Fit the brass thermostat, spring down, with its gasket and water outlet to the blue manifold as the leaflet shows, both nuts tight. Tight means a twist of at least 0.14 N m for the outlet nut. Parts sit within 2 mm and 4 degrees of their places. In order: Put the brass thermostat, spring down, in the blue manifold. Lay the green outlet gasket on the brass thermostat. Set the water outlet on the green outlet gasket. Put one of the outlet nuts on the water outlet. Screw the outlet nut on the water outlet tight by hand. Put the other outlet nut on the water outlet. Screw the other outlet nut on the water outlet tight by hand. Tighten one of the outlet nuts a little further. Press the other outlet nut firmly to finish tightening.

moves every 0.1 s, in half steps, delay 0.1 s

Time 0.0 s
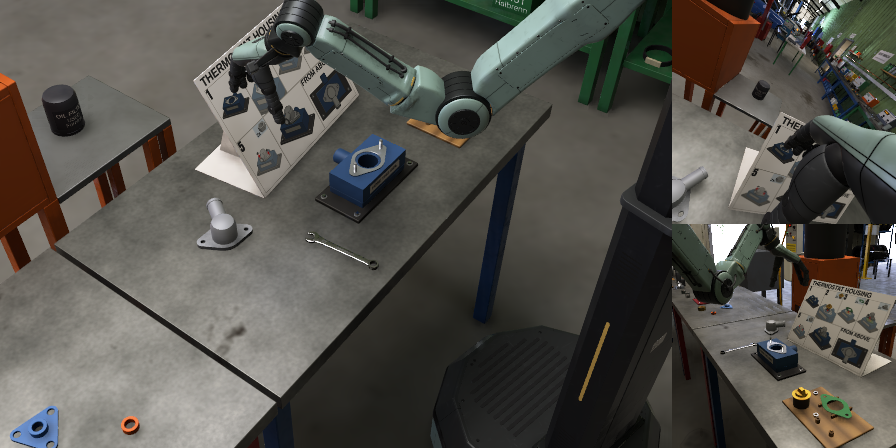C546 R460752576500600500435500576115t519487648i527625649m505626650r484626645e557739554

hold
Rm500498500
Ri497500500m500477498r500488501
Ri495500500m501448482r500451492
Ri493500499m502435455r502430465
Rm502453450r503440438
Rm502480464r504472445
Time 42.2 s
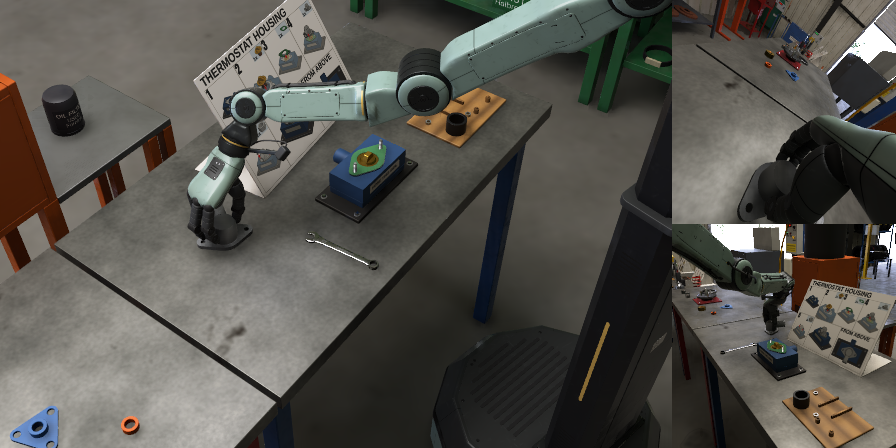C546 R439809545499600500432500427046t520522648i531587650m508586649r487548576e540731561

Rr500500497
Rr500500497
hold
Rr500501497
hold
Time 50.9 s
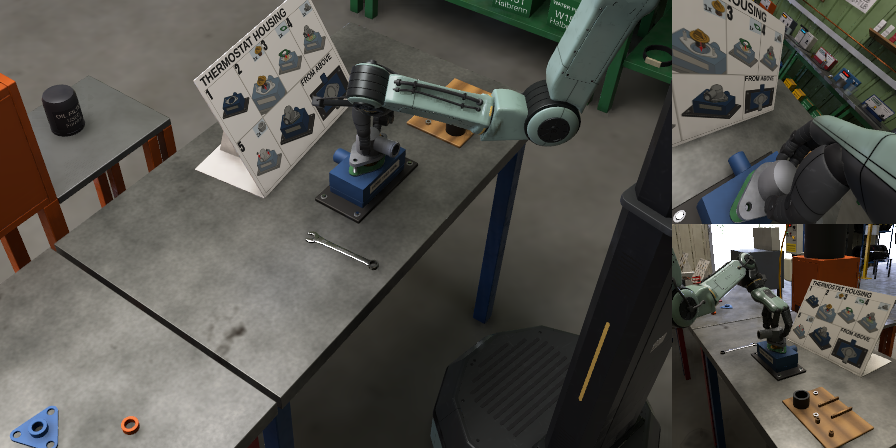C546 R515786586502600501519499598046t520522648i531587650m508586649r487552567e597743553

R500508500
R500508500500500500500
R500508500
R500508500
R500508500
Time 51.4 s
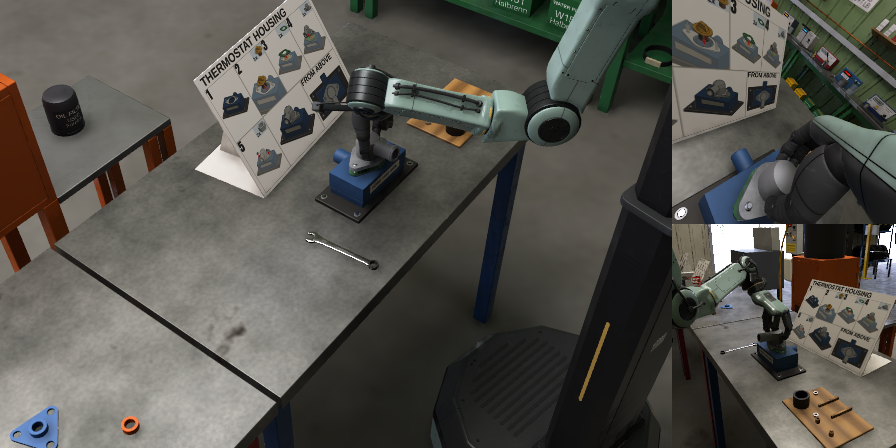C546 R515789586503600500518499598046t520522648i531587650m508586649r487552567e598743553

R502506501
R503506499
hold
hold
R500498500
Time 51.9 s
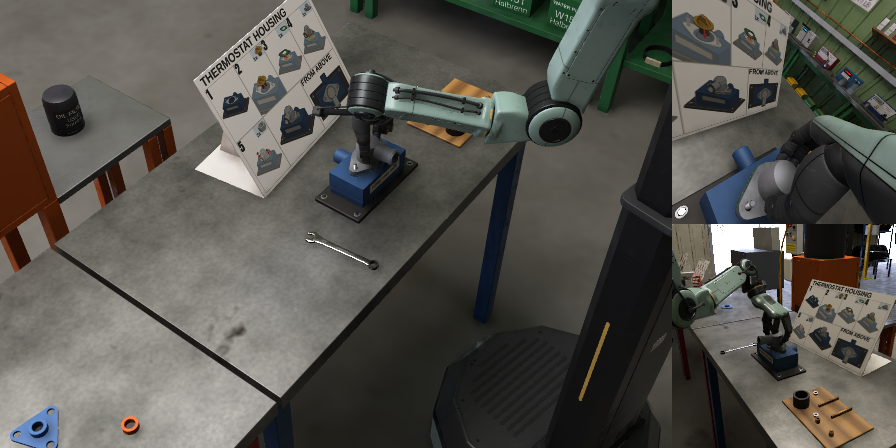C546 R516791586503600500518499598046t520522648i531587650m508586649r487552567e598743553

hold
R500500500t501519497i499489498m500491498
Rt500507499i500496499m500497499
Rt501498500i500502500m500502500r500500501
Rt503495500i499507500m500504500r500499503
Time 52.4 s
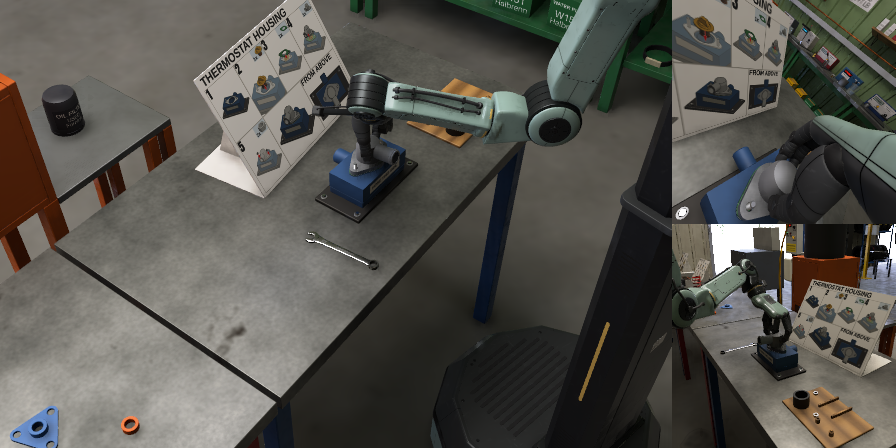C546 R515791586502600501518499598042t516524648i532584649m508587649r487552567e598743553

Rt502495500i499507500m500504500r500498505
Rt500495500i499507500m500506500r500499506
Rt500493500i500509500m500508500r500499506
Rt500491500i500510500m500510500r500499506
Rt500490500i500510500m500511500r500498505
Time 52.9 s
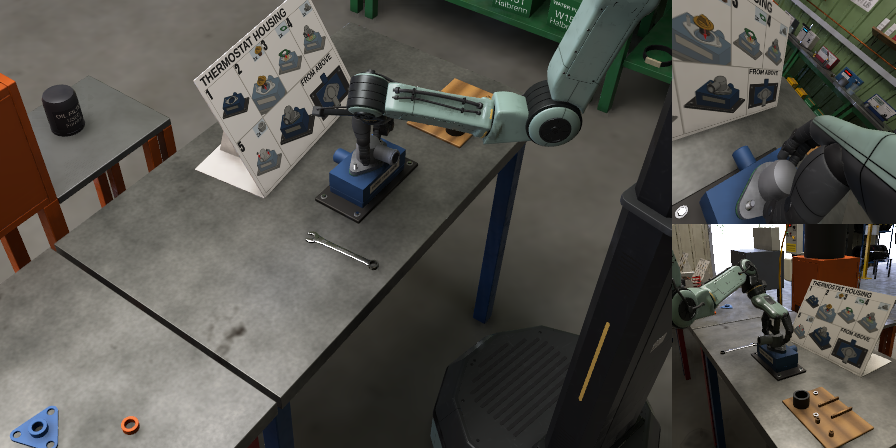C546 R516791586503600500518499598064t519514648i531597650m508597649r487550575e598743553

Rt500494500
R502500501
Rr500500501
hold
hold
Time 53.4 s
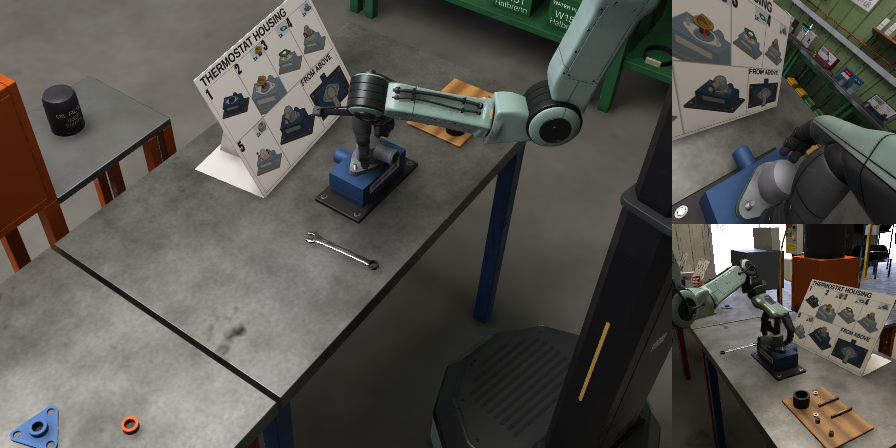C546 R516791586503600500518499598080t519507648i531605650m508606649r487548580e598743553

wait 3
R500498500
R500494500
R500486500
R500480500
R501470498
R501464498
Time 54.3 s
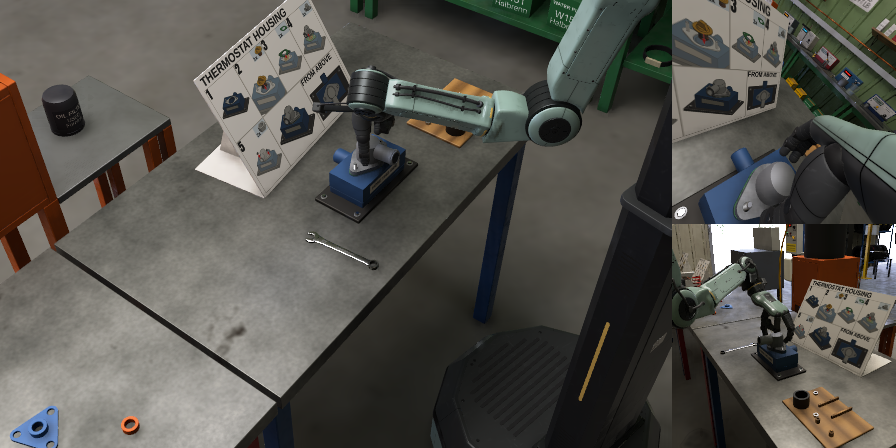C546 R516788586503600500518499598080t519507648i531605650m508606649r487548580e598743553

R500462500
R499462502
R499470502
R498480499
R500490500
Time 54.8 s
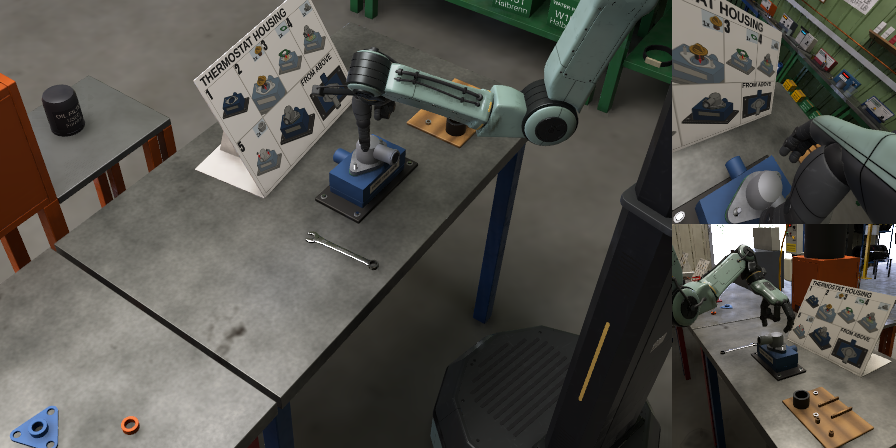C546 R516778586502600500518499598080t519507648i531605650m508606649r487548580e596742553

hold
R500500500
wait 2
Rt500498501i499504501m500494499
Rt500492501i495510501m499470488
Rt500485500i493512500m499454467
Rt500484499i492515498m500457450
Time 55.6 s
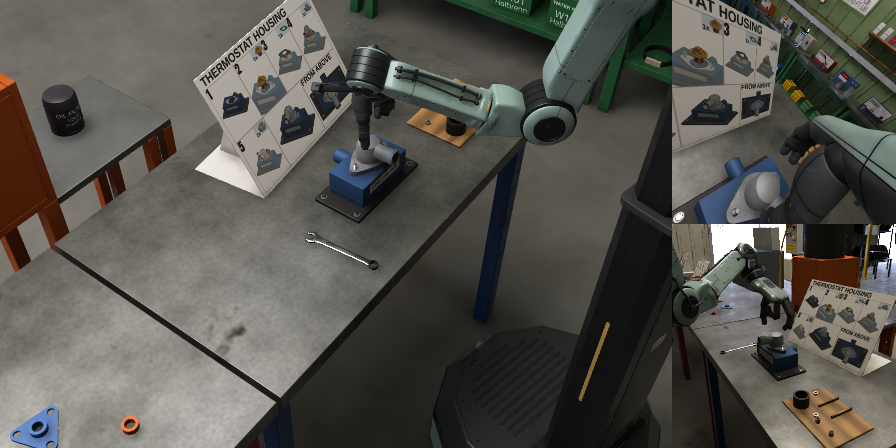C546 R515777586503600500518499598080t519504649i529610651m508595647r487548580e596742553

Rt500488498i493510498m502477459
hold
Rm500497492
Rm500500494
R502500501t500507501i500498500m500500495
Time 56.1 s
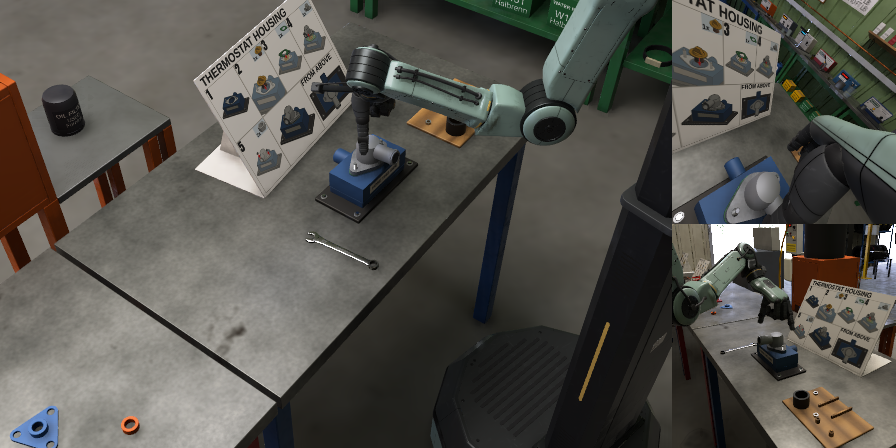C546 R515777586503600500518499598083t519487647i519625648m508552595r487548580e596742553

R513500512t500510501i500495501
R525500523t500512501i500493501
R540502538t500511500i500491501
R553502550500496500500t500511500i500490500
R566502560500490500500t500511500i500490500
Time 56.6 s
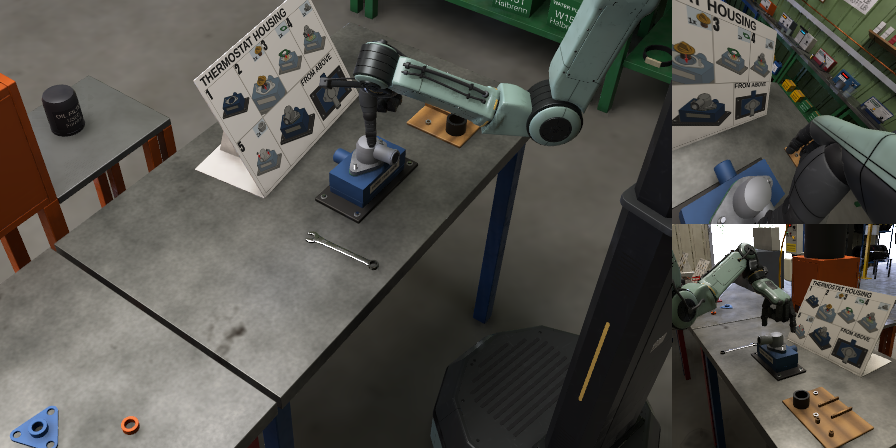C546 R522778592503600500518500598063t519502648i519615650m508552590r487548580e604744554

R575500565502484501500t500510496i500490500
R578502567502480501500t501511489i500490496
R580504569500478500500t502511483i500489491
R576504568502476501500t501506488i501490486
R572502566502478501500t501506491i502491485
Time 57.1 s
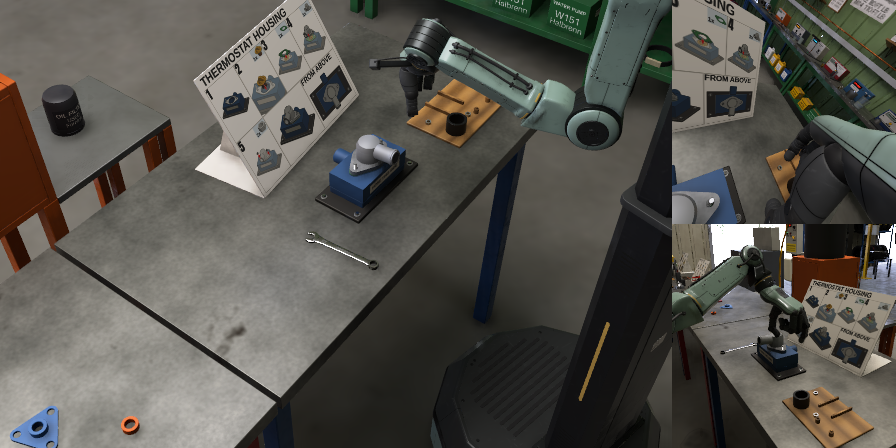C546 R541778609502600499502501600038t521518638i520598645m508552590r487548580e621746552

R568500560502480501500t501507496i502491490
R565500557502482501500t501510497i502491495
R562500554502482501500t500509499i501490499
R560502555502484501500i501495500
R558504554502484501500i500495500
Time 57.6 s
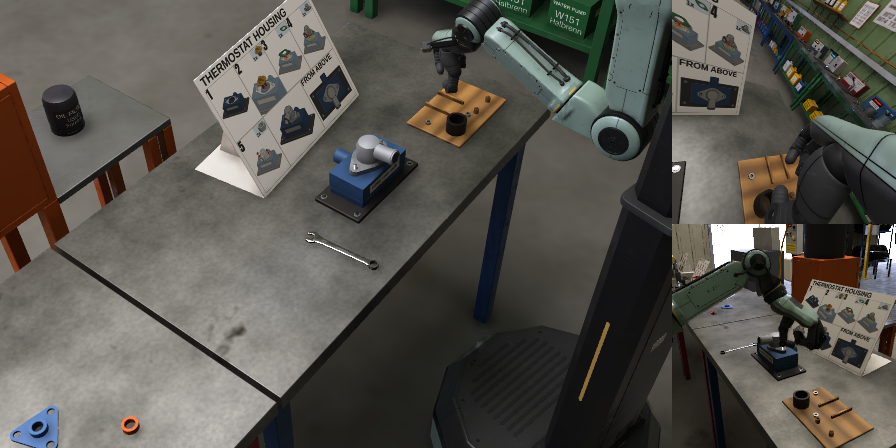C546 R562778627501600499481501598016t522531629i523582631m508552590r487548580e631745542

R558514554502482501500t500499500i500497500
R556530553503482499500t501500500
R548550546503482499500t500502500
R536570534502480501500t500501499i500497499
R524584521502482501500t501504498i501495498m500500497r500500497
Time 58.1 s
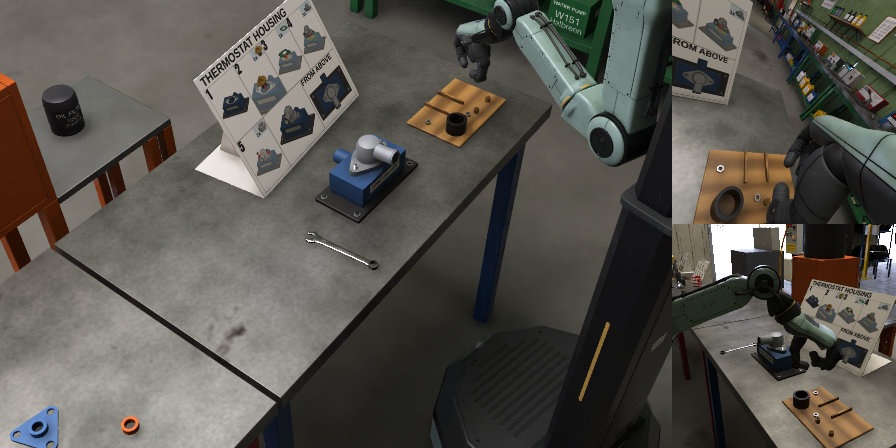C546 R576787641501600500463501593013t522534629i523578631m508552590r487548580e627745539

R513590512502484501500t500500499i500499500m500501500r499500500
R504584506500486500500t500501500i500502500m500500501r500500501
R502570505500492500500
R501552503
R502534501
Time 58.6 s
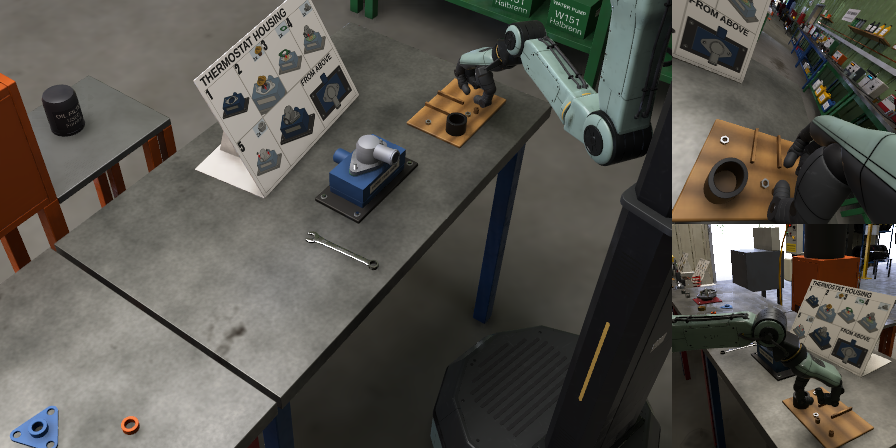C546 R579807644500600499452501588011t522535628i524578630m508552590r487548580e626745540

R501518498
R501506498
hold
hold
hold
R492508494500494500500
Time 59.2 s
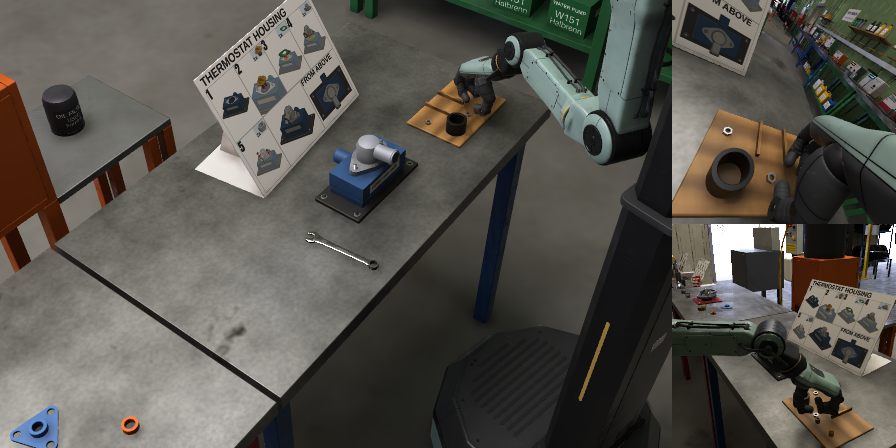C546 R580812644500600500452500588011t522535628i524578630m508552590r487548580e626745540

R485516489500488500500
R490516494500490500500
R497514497
R498508499500498500500
hold
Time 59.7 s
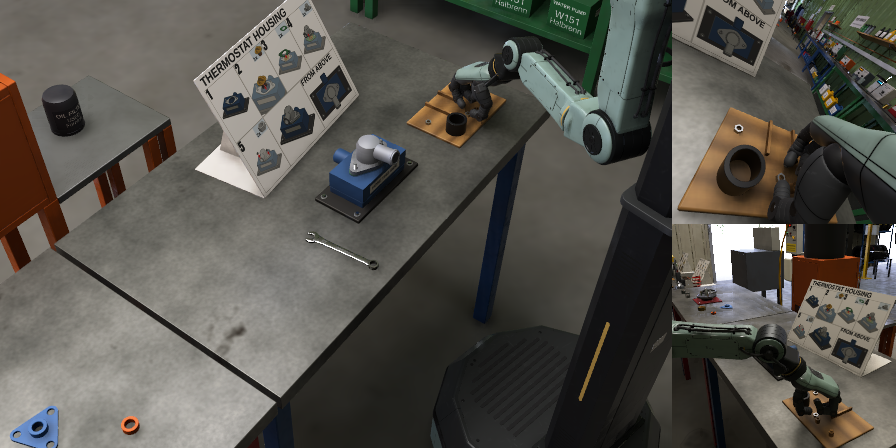C546 R577816643501600500447501585011t522535628i524578630m508552590r487548580e626745540

R500500500
hold
hold
R502504501
R502508501
R500508500
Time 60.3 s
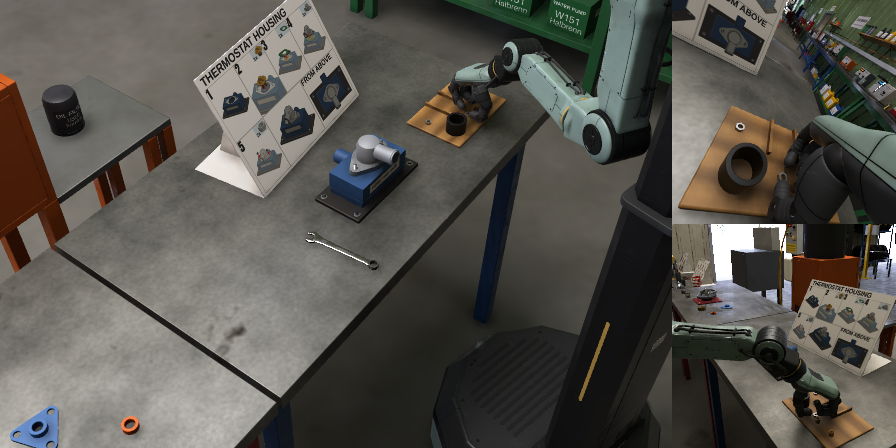C546 R577817643501600500446501584011t522535628i524578630m508552590r487548580e626745540

R500508500
R500506500
R500504500i500500501
R500500500
hold
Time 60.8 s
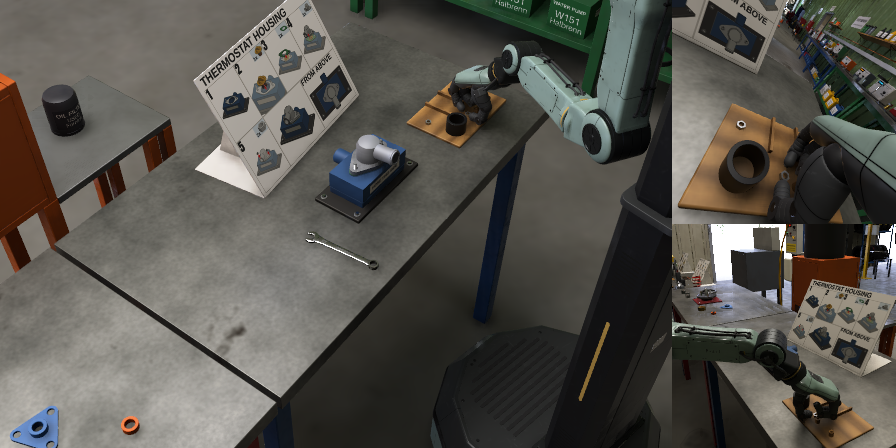C546 R577818643500600500446500584010t522535628i524578630m508552590r487548580e626745541

Ri499500501
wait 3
R501500498t500503500i500497500
Rt500505500i501495500
hold
Ri501495500
Ri500495500
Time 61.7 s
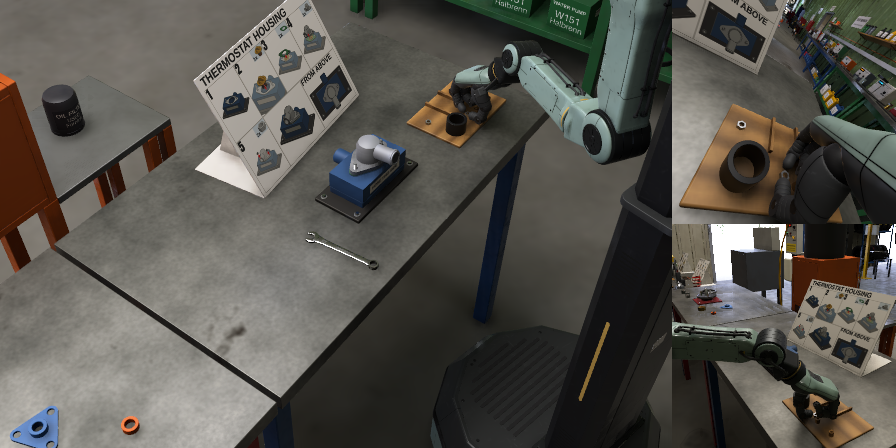C546 R577817643501600500446501584004t522539628i524573630m508552590r487548580e626745540

Ri500495500
Rt500502500i500495500
Rt500499500i500499500
R500502500t500502499i500499499m500500498r500500498
Rt500503498i500498498m500499496r500500496
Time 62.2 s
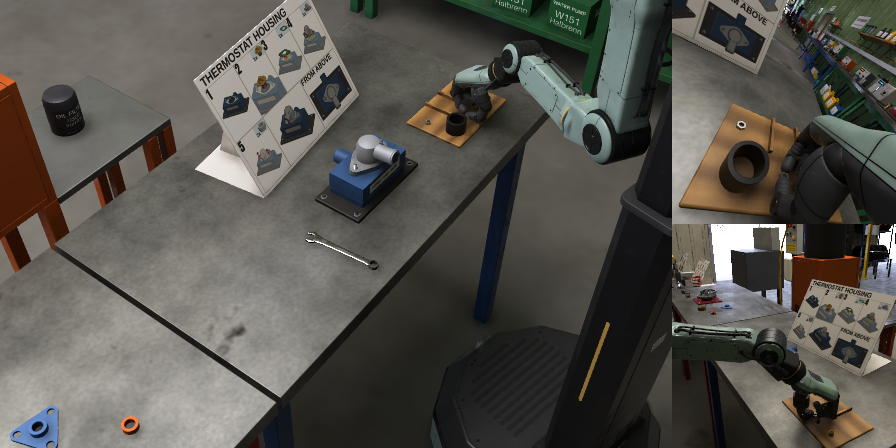C546 R577817643501600500446501584001t522540629i524568631m508552590r487548580e626745540

Rt501504499i501496499
Rm500500496r500500496
Rm500500496r500500497
Rm500500496r500500497
Ri500497498m500500496r500500497
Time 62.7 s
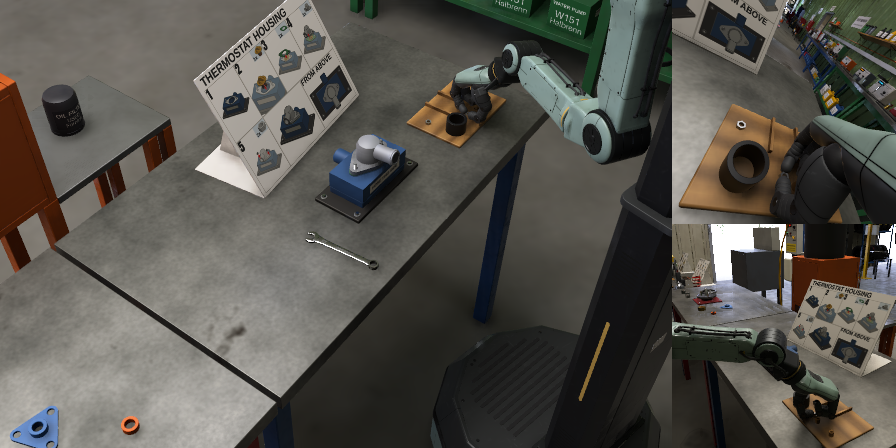C546 R577817643501600500446500584000t522541628i525568631m508552584r487548575e626745540

hold
Rm500501497r500501497
hold
hold
R500492500m500501499r500502499
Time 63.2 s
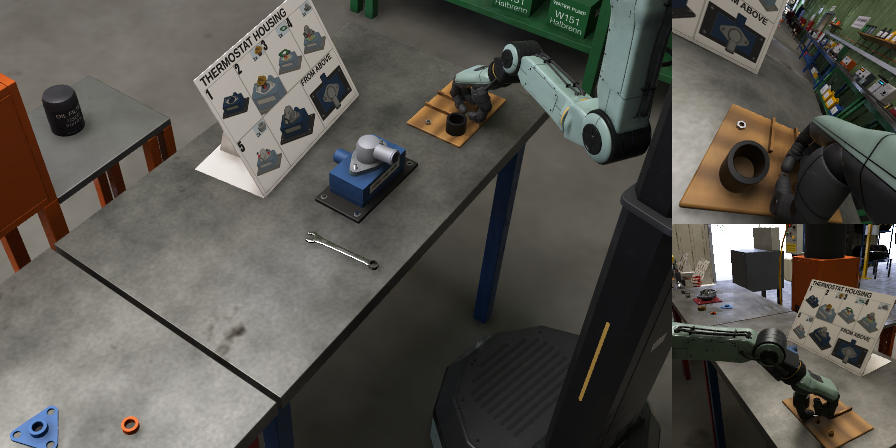C546 R577817643501600500446501584001t522541628i525568630m508553579r487549570e626745540

R500484500
R500478500
R500472500t500504498
R500458500
R500442500
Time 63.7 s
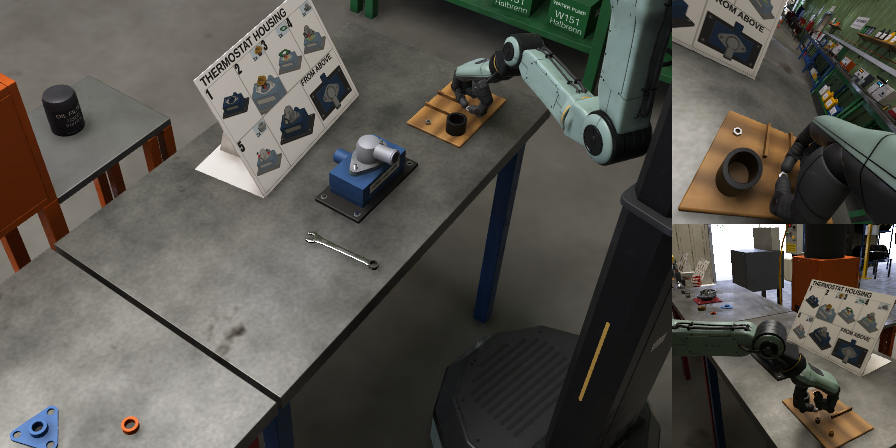C546 R578811643501600500446501584001t522541629i525568630m508553578r487551569e626745540

R500422500499496502500
R500410500499494502500
R495416496497490501500
R485428489495488502500
R469450476494488504500
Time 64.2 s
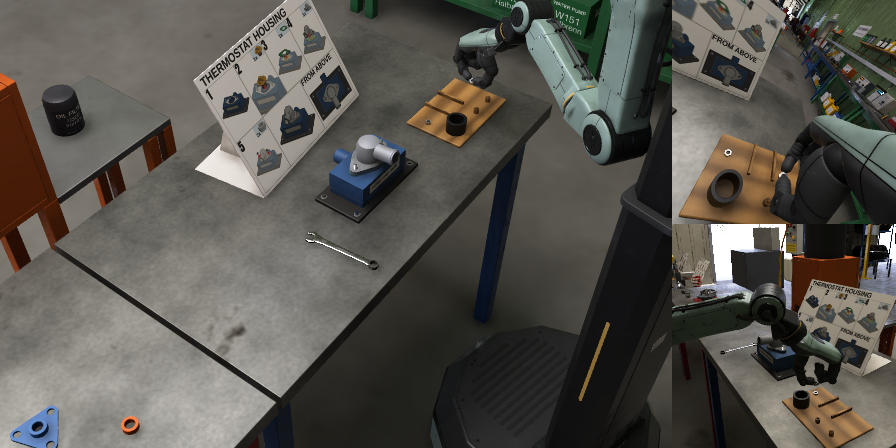C546 R577790642499600499442500581001t522541629i525568630m508553578r487551569e626745540

R452472463495486502500
R436486450494484504500
R425494441495482507500
R420500437495480507500
R419500434493482506500
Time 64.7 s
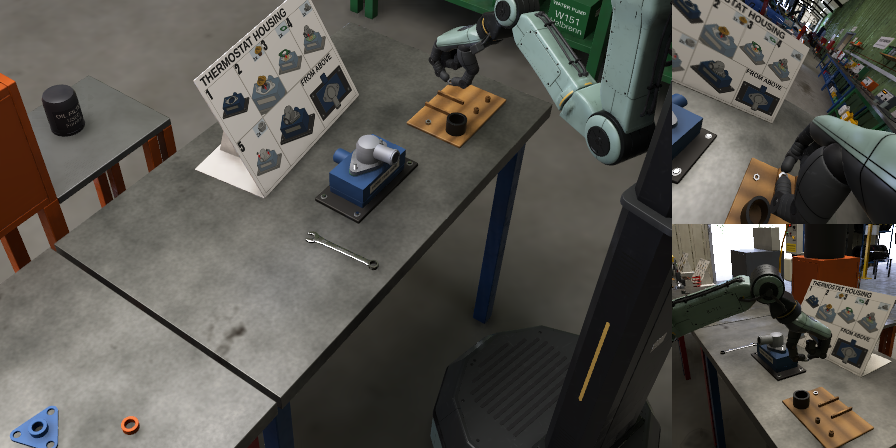C546 R558784627496600495429501570001t522541629i525568630m508553578r487551569e628745541

R419500434493482506500
R418502436493480506500
R418504436493480506500
R419504434495482507500
R423504436495484507500
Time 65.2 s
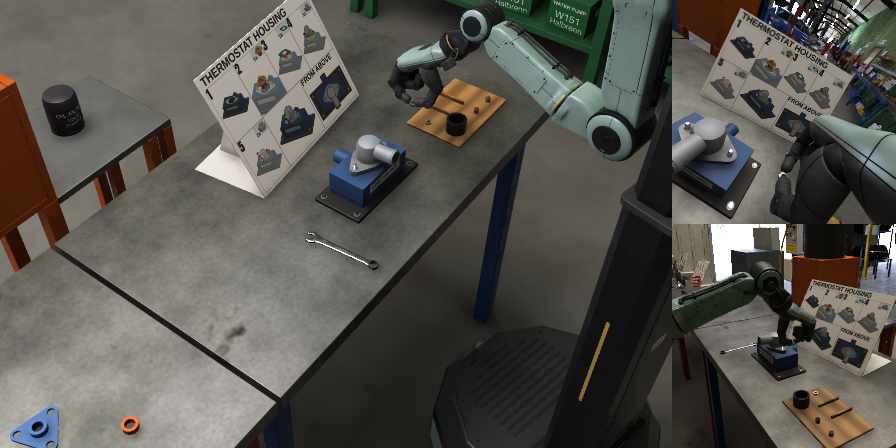C546 R538784610494599489418502558001t522541629i525568630m508553578r487551569e629745544

R429506441493484506500
R444516453496488505500
R460530466496494505500
R478538480497496503500
R490538492
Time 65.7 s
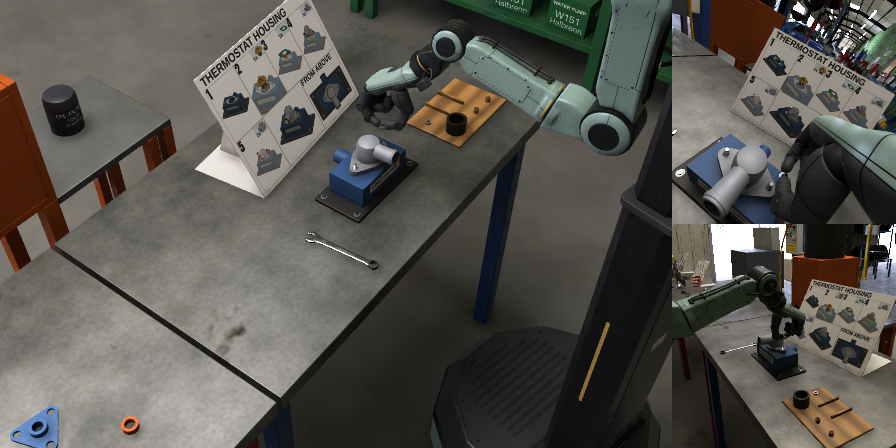C546 R522789597493599485413501549001t522541629i525568630m508553578r487551569e627746549

R497530497
R500520500
R502510501
hold
R500500500
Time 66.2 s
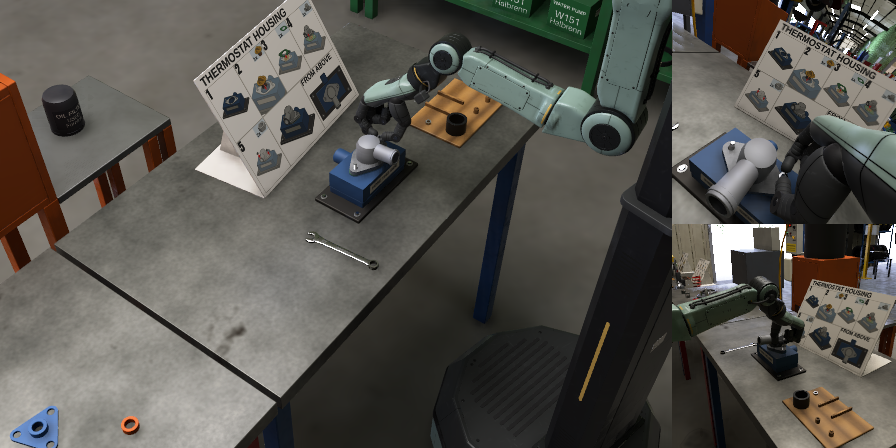C546 R522795596492599485412501548001t522541629i525568630m508553578r487551569e627746549

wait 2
R500500500501502503500
R501500498
R503502497
R503504499
R500504500
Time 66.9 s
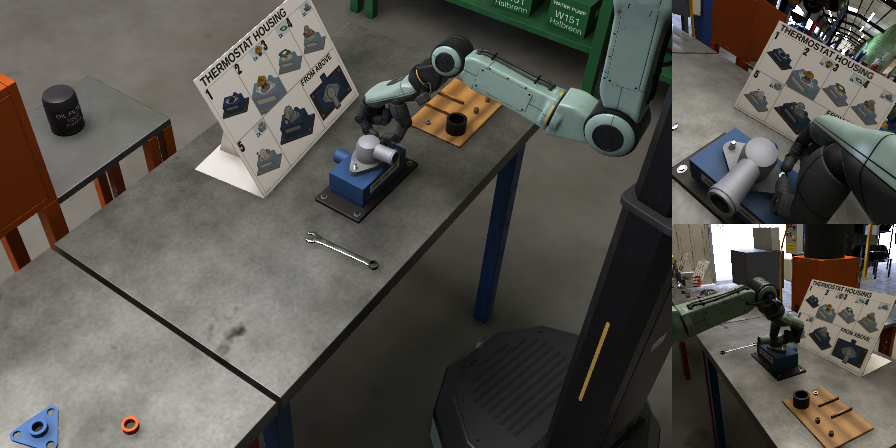C546 R522796596491598485413499549001t522541629i525568630m508553578r487551569e628745548

R499504502
R499504502
R497504501
R496502498
R499502497
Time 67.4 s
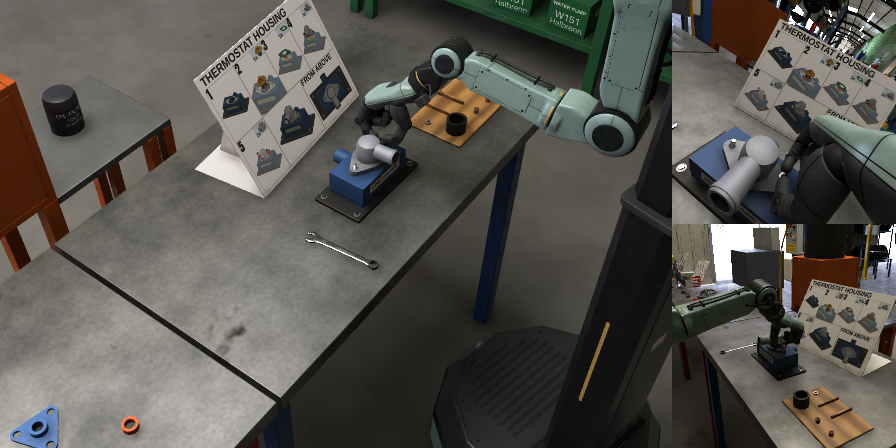C546 R522797596491599485413499549001t522541628i525568630m508553578r487551569e628745548

R501502498
R503504497
R503504499
R503502503
R500502504
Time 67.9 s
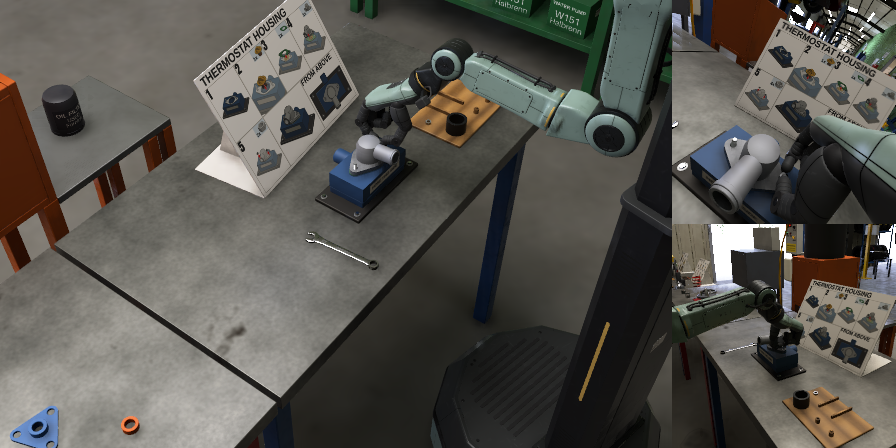C546 R522797596491598485413499549000t522541628i524568631m508553578r487551569e629745548

R498502504
R497502503
R496502500
R498502499
R500502500
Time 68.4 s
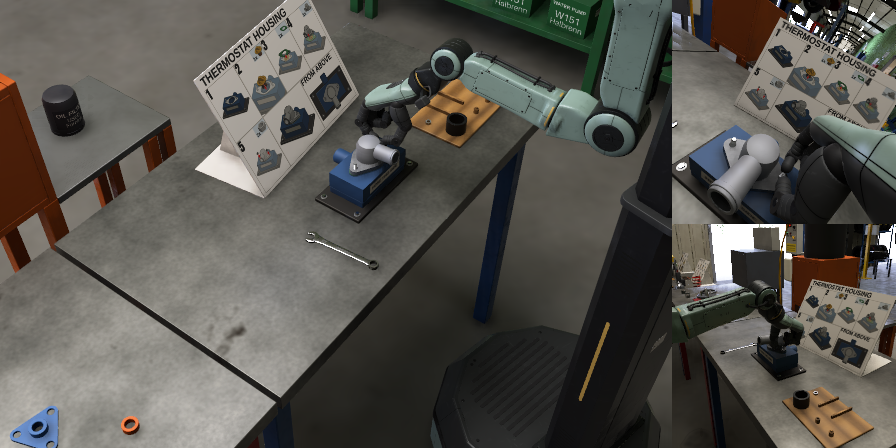C546 R522798596491598485413499549001t522540628i525567630m508553578r487551569e628745548

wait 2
Rt500502499i500498499
R500502500t500499500i500499500
Ri500501500
Rt500499500
Rt500498500i500502500
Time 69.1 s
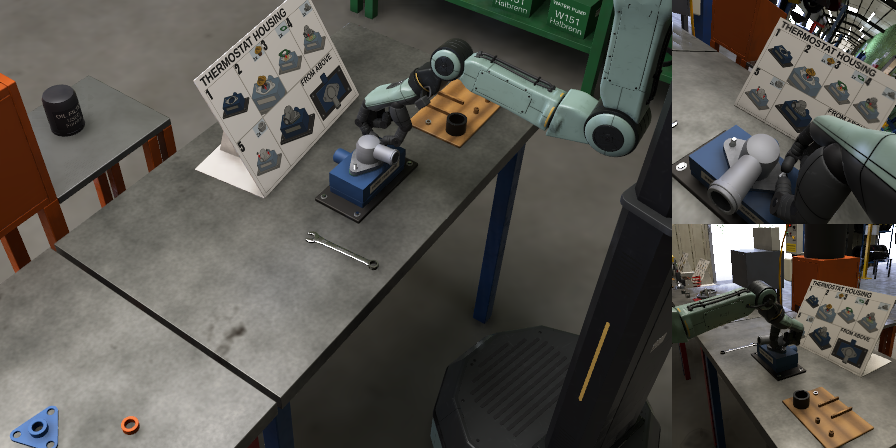C546 R522798596491598485413499549002t522540628i525567630m508553578r487551569e628745548

Ri500502500
Rt500497500i499504500m500500502r500499502
Rt500499500i499505500m500499506r500498505
Rt500501500m500499508r500499506
Rm500500507r500499506
Rm500500505r500499505
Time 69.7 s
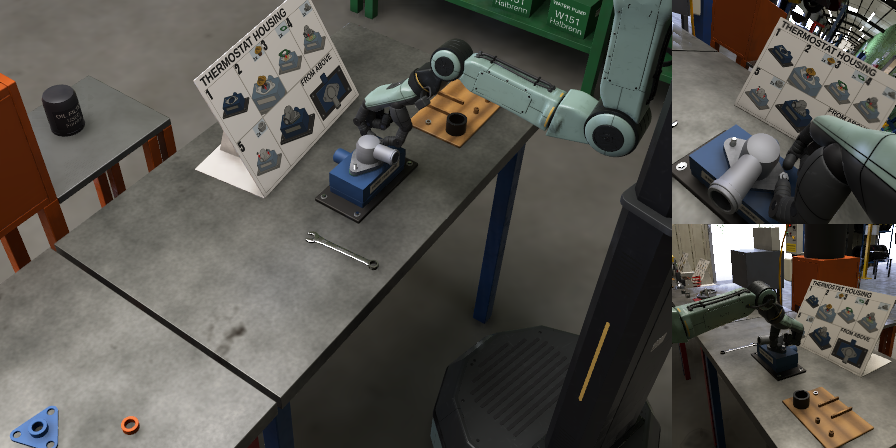C546 R522798596491598485413499549006t522538628i524574630m508552585r487550575e628745548

Rr500499504
Rm500500502
hold
Rm500500501
R502500501503502499500m500500501
R506500502509508495500
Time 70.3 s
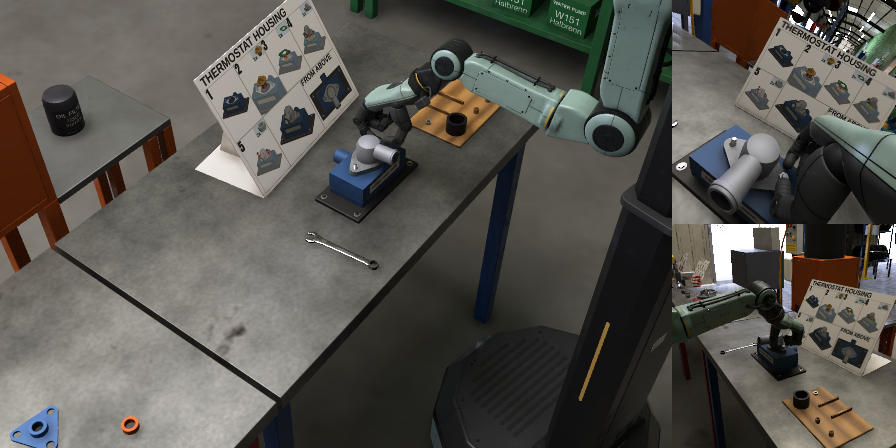C546 R522798596491599486413499549005t522539628i524574630m508552589r487548579e628745548

R507500505512510492500
R508500506512512492500
R508500506512512492500
R508500506514512493500
R505500504511510494500
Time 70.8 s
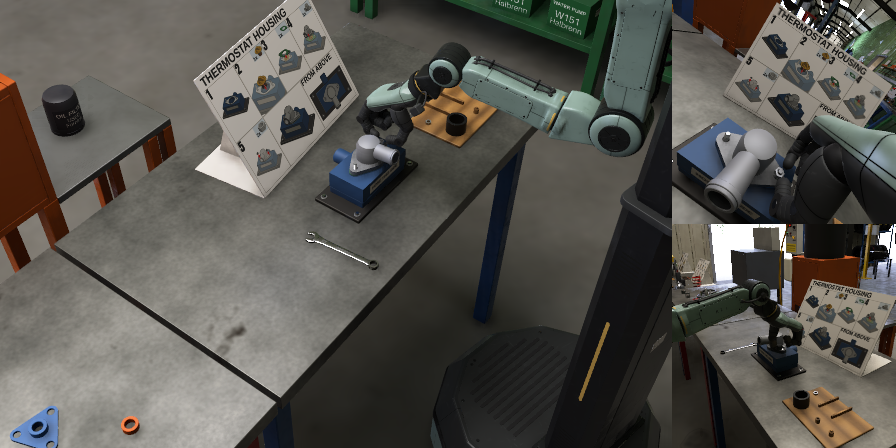C546 R524798598496600496418500557005t522539628i524574630m508552589r487548579e630745548

hold
R499500502501500498500
hold
R500500500
R494500504
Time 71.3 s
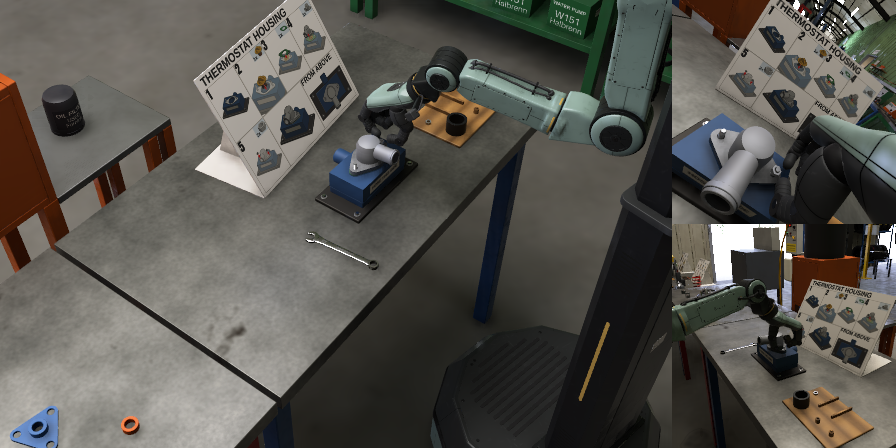C546 R525798599499600501420499561005t522539628i524574630m508552589r487548579e630745548

R485500511498500499500
R482500508
R488500493
R492500482t501501500
R490500477t504501500
